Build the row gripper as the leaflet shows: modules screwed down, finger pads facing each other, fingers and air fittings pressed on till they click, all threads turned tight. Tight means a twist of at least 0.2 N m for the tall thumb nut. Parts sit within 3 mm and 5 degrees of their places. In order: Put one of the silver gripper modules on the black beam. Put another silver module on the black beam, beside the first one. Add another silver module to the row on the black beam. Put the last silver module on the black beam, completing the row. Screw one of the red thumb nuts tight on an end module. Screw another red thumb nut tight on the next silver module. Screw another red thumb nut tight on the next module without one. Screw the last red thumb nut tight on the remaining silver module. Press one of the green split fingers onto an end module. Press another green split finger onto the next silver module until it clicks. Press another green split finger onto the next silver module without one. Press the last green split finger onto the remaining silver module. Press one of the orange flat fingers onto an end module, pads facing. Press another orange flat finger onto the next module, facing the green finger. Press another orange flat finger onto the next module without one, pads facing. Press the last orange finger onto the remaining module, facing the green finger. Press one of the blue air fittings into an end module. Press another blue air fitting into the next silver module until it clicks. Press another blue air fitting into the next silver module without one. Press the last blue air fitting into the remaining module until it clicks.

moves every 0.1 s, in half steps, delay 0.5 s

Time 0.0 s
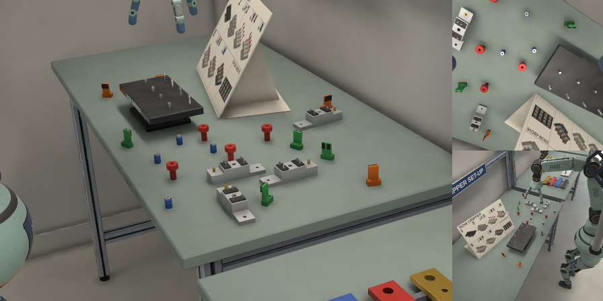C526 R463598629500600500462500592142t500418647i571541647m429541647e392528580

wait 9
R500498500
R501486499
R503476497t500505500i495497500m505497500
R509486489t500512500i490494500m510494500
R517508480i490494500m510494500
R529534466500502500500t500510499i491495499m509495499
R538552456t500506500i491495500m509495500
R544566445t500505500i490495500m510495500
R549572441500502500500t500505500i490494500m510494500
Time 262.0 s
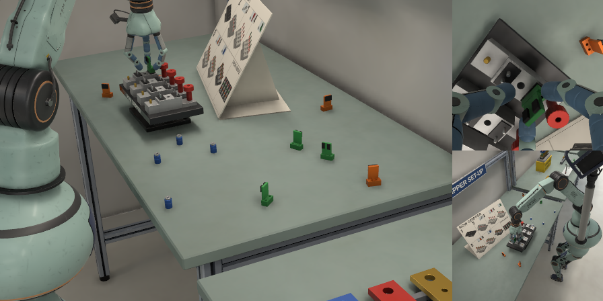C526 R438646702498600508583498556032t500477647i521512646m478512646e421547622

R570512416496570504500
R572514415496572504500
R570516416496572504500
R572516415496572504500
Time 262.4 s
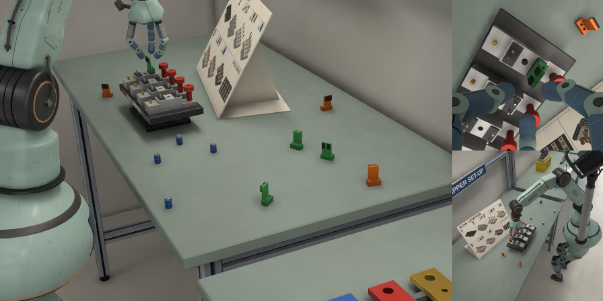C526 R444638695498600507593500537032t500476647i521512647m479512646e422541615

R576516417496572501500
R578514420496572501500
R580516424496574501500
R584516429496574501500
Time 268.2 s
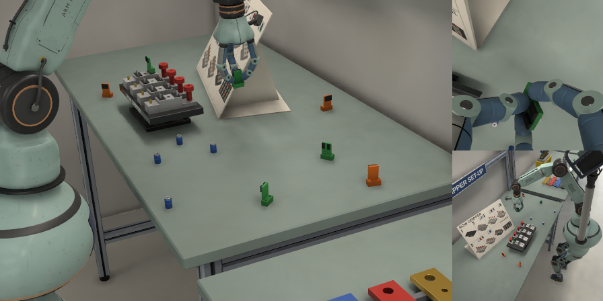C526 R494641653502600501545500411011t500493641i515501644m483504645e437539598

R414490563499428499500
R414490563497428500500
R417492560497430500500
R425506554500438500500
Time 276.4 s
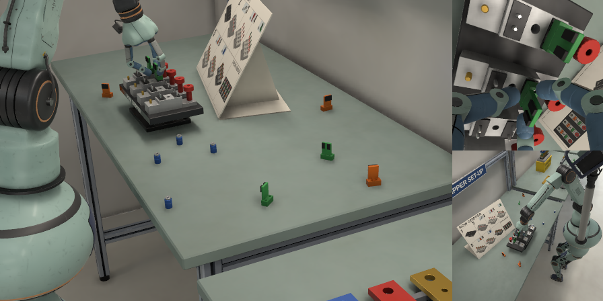C526 R445647688526596510593473525027t500481645i520509646m480510646e416538612

R504464496
R516454488499496501500
R530456476497494503500m500501500
R549476459496490501500
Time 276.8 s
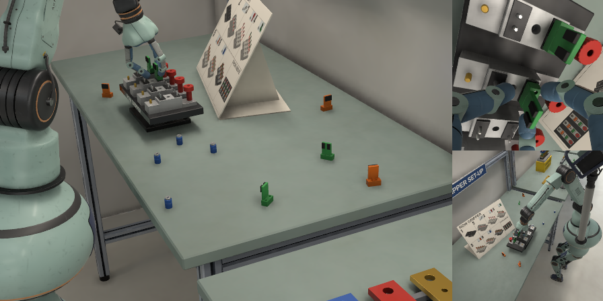C526 R445648688526596510593473525031t500477646i520512647m480511647e416538612

R567500443494486502500
R577512437493484504500
R580516434493484504500
R580520434493484504500
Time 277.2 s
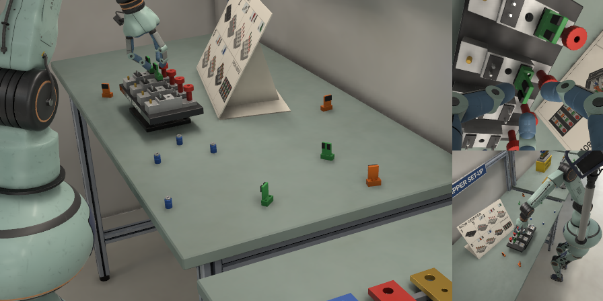C526 R448639685525596510592474528031t500477646i520512647m480511647e416535606

R580520434494482505500
R580520434494482505500
R580518434494484502500
R582518433494484502500
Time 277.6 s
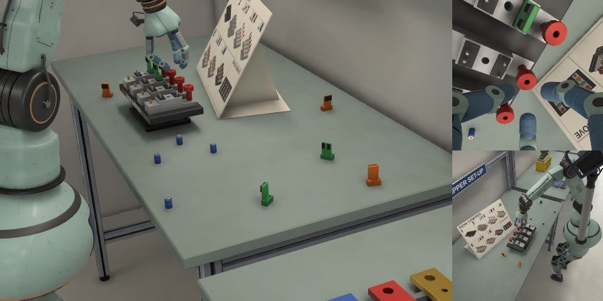C526 R464641672521597509589477539031t500477646i520512647m480512647e422533600

R579518432494482502500
R579520432494482505500
R580520434494482505500
R582520433496482504500
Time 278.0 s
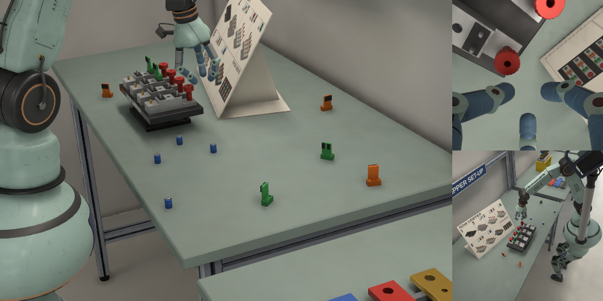C526 R482645658516598507584483552031t500477646i520512647m480512647e429534596

R580518434494484502500
R582518433494484502500
R582520433496482504500
R581520431496482504500
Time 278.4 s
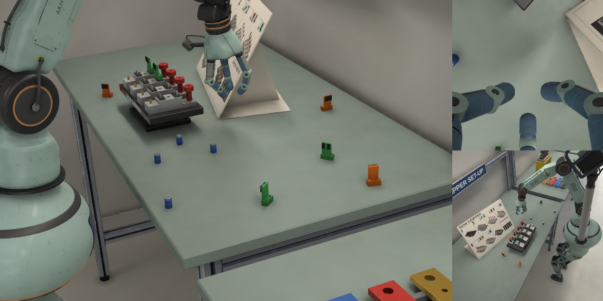C526 R499649643511599505577488563031t500477646i520512647m480512647e438537594

R579520432496482504500
R580520434496482504500
R580520434497482505500
R575518436497484505500
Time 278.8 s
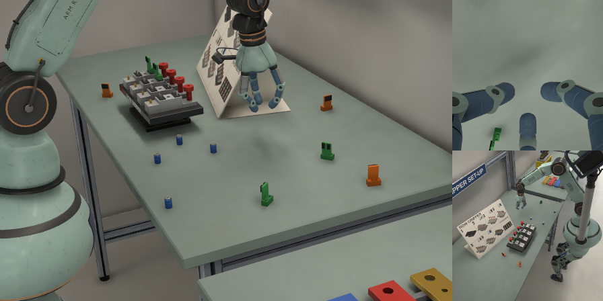C526 R516653629507600503568493573031t500477646i520512647m480512647e449543591

R569518442497486503500
R551516458499490501500
R534516472499492501500
R516510488
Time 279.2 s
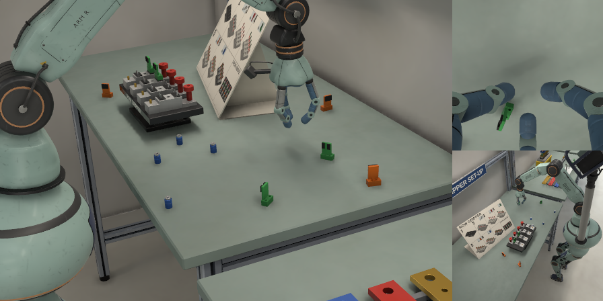C526 R534657614502600502558497582031t500477646i520512647m480512647e461553587

hold
hold
hold
hold
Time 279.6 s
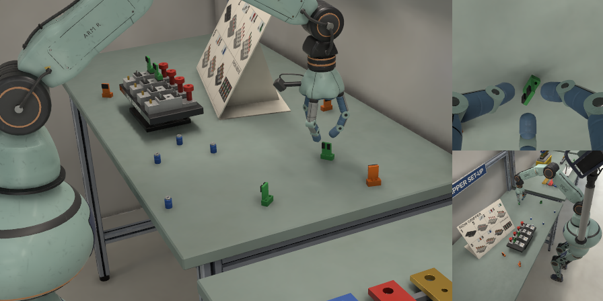C526 R545661604499600501550500586031t500477646i520512647m480512647e470562584

hold
R500498500
hold
hold
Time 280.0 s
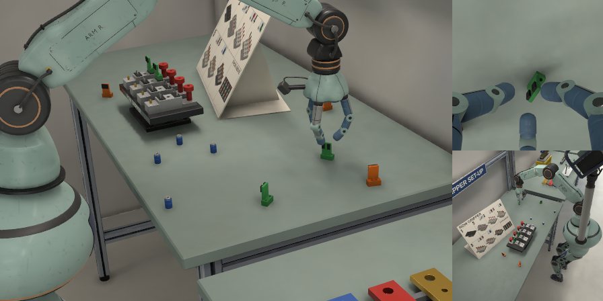C526 R546661604500600500550500587031t500477646i520512647m480512647e470562584

hold
R500516500
R500530500
R500536500
R500534500t500504501i496498500m505497500
R499532501
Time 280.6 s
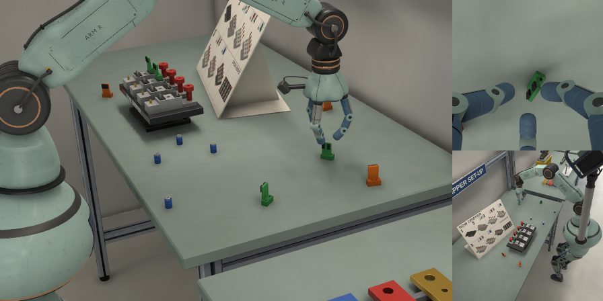C526 R546661604500600500550500587031t500477646i520512647m480512647e470562584

R500528500t500505500i496497500m505497500
R500516500t500506500i498499500m501499500
Rt500504498i495498498m505497497
Rt500507496i489495494m511494494
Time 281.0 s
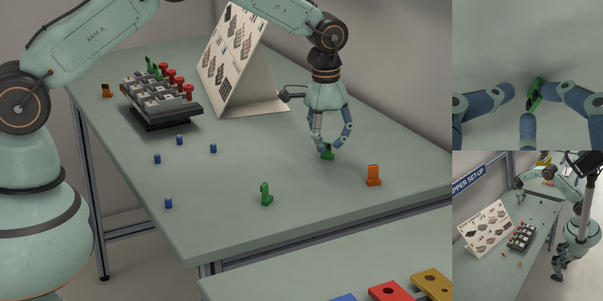C526 R546668604500600500550500587030t500477646i520511647m480512647e472565584

Rt500507496i487493493m514493493
Rt500508495i484492491m517492491
Rt500505497i483494492
hold
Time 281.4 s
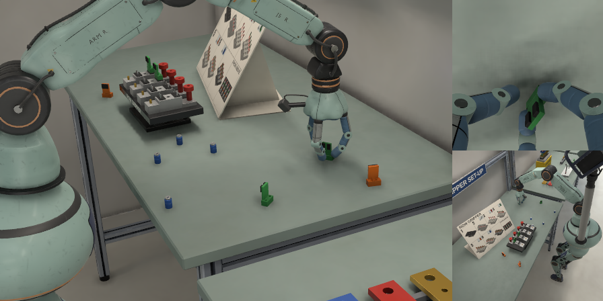C526 R546672604500600500550500587021t500484647i518509647m483509647e473567585

Rt500501500
Rm517497492
hold
hold
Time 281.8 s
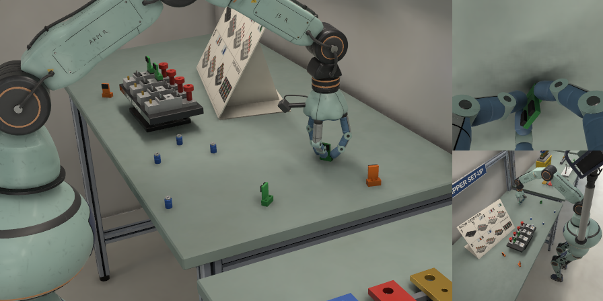C526 R546672604500600500550500587013t500492641i518504645m483503646e473567585

R499482501
R496462504
R481448514500502500500
R463444528500506500500
R441452545500512500500
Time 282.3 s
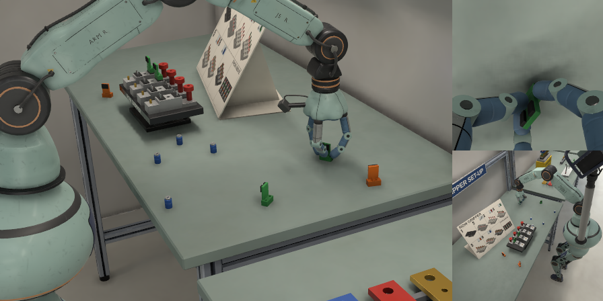C526 R546672604500600500550500587013t500492642i518504645m483503646e473567585

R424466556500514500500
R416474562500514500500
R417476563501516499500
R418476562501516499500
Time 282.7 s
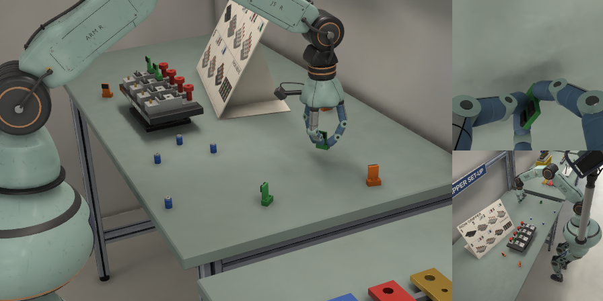C526 R542662607500600500552500585013t500492642i518504645m483503646e468560585

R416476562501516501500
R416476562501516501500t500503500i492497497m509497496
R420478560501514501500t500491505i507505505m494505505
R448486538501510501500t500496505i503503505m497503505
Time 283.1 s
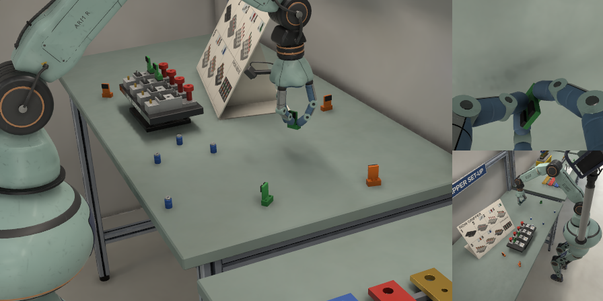C526 R525656620502600500561499579013t500493642i518504645m483503645e456548589

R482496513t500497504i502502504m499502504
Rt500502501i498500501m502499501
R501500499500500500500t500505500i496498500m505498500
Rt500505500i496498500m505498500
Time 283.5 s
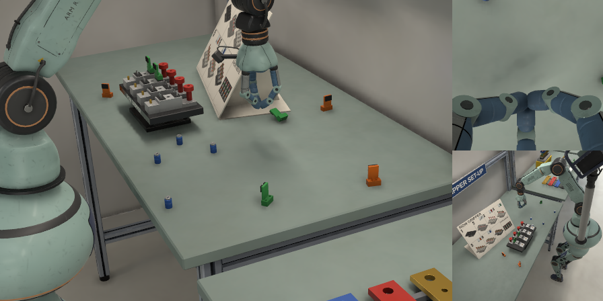C526 R506651633502600501570498571001t500492643i508503643m492503643e445541592

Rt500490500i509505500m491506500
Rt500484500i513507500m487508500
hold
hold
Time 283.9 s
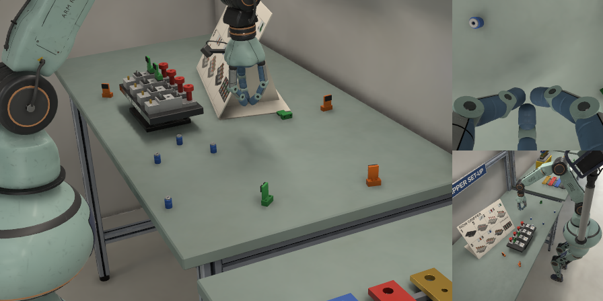C526 R504650634502600501572498570004t500490646i509505646m491504647e443540593

Rt500498500
hold
hold
hold
